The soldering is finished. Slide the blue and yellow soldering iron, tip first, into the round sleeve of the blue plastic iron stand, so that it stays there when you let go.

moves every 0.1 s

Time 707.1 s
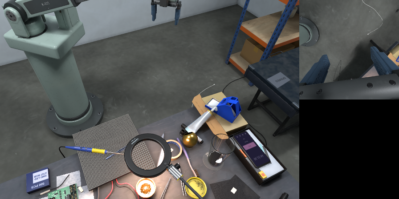C549 R517632479500600500594500467094e494583485

hold
R495500494500498500500
R488500484499496500500
R479501472497493501500
R473502464496491501500
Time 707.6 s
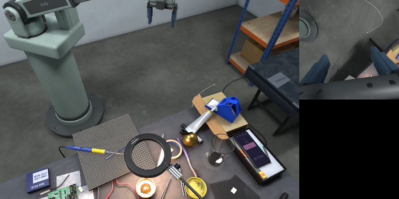C549 R511632471499600497597500474094e490583480

R467502457496489501500
R465502455496488501500
R463503452496487501500
R465503453496488501500
R464503452495488500500
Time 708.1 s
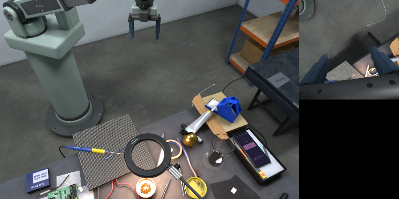C549 R493634447500600491600500495094e474585464

R465504453495487500500
R465505453495487500500
R465505451495487500500
R465505453495487500500
R466505454495487499500
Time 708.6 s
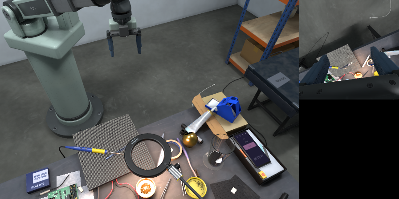C549 R475636423503599483598500519094e455588448

R466506453495487499500
R466507452494486499500
R466508452494485499500
R467508453495485498500
R466509452495485498500
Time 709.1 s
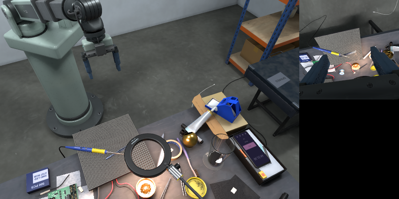C549 R457640398512596477590499543094e436592430

R468510454495485497500
R468512454494484497500
R468513453494483497500
R470514455495482496500
R471516455495482496500
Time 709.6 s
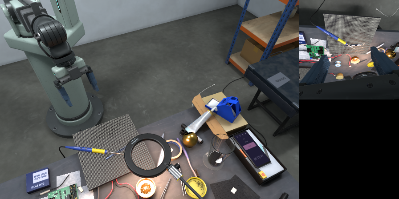C549 R441646375526593474573499568094e415599412

R475518459495482495500
R477519462495481495500
R479520466496481495500
R484521471496481495500
R488523475496481494500
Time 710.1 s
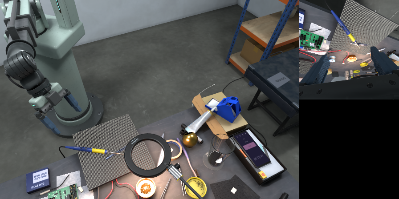C549 R430657357542588478546500589094e397610394

R492524480497481494500
R496525486498482494500
R499524490498483494500
R502520495498487496500
R502515498499490497500
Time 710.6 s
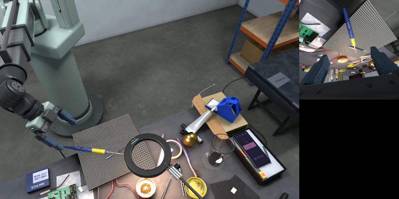C549 R429669351555583489519500598094e389623381

R502509500500494498500
R501504500500497499500
hold
hold
R501501500500500500460
R507507500500500500460
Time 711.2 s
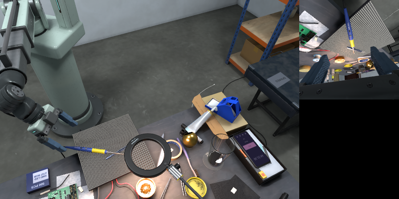C549 R430670351557582492515500599094e388626380

R515514500500500500460
R520521501500500500460
R520525501500500500460
R517526501500500500465
R515526500
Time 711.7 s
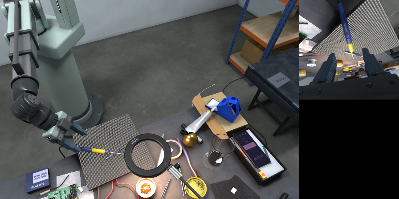C549 R439681352557582492515500599055e396635379

R513523500
R512522500
R511519499
R511517499
R509513499
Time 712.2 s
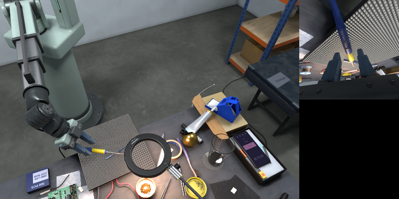C549 R445692351557582492515500599038e402644379

R507510499
R504506499
hold
hold
R499500500500500501462
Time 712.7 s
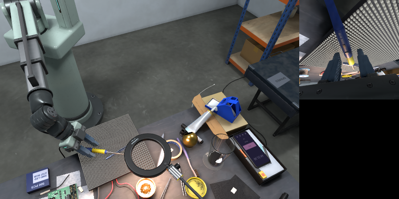C549 R447694351557582492515500599038e403647379

hold
R500500500
hold
hold
hold
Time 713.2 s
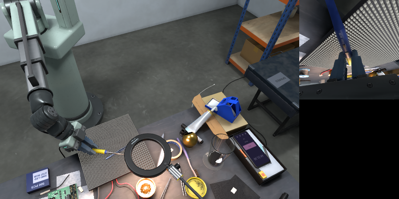C549 R447695351556582492515500599015e404646379

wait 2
R500499500
R500493500
R500485500
R500476500
R500471500
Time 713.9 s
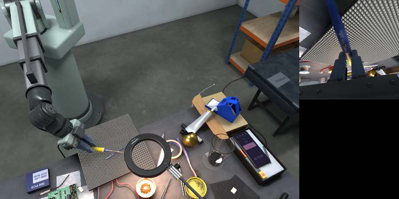C549 R447689351556582492515500599015e404642379

R500471500
R500477500
R500487500
hold
hold
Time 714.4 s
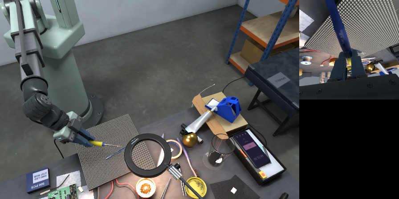C549 R447680351556582492515500599015e404633379

hold
R497494508
R494487518500502501500
R495479530501505505500
R500475536502508508500
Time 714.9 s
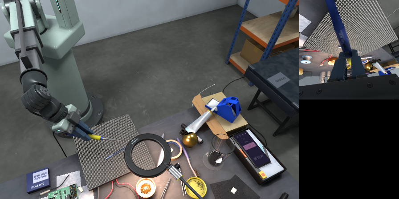C549 R445675358554584490518500598015e403629386

R509473539503510510500
R518472540503511510500
R527473537503510509500
R533474535503509509500
R537477531503509508500
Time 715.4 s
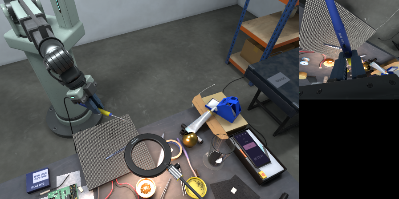C549 R455661377537592486535500594015e420613405

R540478529503509508500
R543481527504508507500
R546482526504507507500
R546485522504507506500
R548485521504507506500
